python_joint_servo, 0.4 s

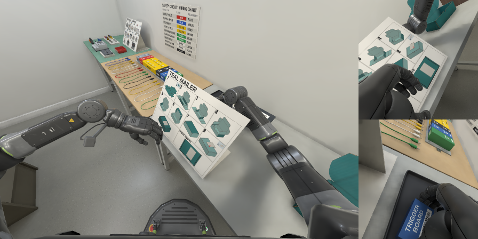R joints 50 28 -36 81 52 -71 5, 592 -155 877, -6 12 -99, 90 44 0, 75, tips 16 2 124, 21 92 125, 4 92 125, -12 92 122, -28 89 109. L joints 61 62 -62 122 -69 55 137, 342 115 966, 0 -26 -96, 0 96 -26, 38, tips 15 -20 124, 21 -73 125, 4 -73 125, -12 -73 121, -28 -75 109. Torso joints 294. Base. Camera 92 1 1383, 67 1 -75, 1 -100 0
right.servo_j([0.874, 0.481, -0.637, 1.417, 0.904, -1.240, 0.089])
right.gripper.move(0.075)
right.move_thumb(0.016, 0.002, 0.124)
right.move_index(0.021, 0.092, 0.125)
right.move_middle(0.004, 0.092, 0.125)
right.move_ring(-0.012, 0.092, 0.122)
right.move_little(-0.028, 0.089, 0.109)
left.servo_j([1.058, 1.080, -1.074, 2.131, -1.211, 0.967, 2.397])
left.gripper.move(0.038)
left.move_thumb(0.015, -0.020, 0.124)
left.move_index(0.021, -0.073, 0.125)
left.move_middle(0.004, -0.073, 0.125)
left.move_ring(-0.012, -0.073, 0.121)
left.move_little(-0.028, -0.075, 0.109)
torso.move(0.294)
base.move(0.000, 0.000, 0.000)

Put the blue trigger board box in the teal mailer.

right.servo_j([0.934, 0.524, -0.599, 1.428, 0.966, -1.317, 0.066])
right.gripper.move(0.060)
right.move_thumb(0.015, 0.017, 0.124)
right.move_index(0.021, 0.084, 0.126)
right.move_middle(0.004, 0.089, 0.125)
right.move_ring(-0.012, 0.089, 0.122)
left.servo_j([1.058, 1.080, -1.074, 2.132, -1.212, 0.967, 2.398])
left.move_thumb(0.015, -0.021, 0.124)
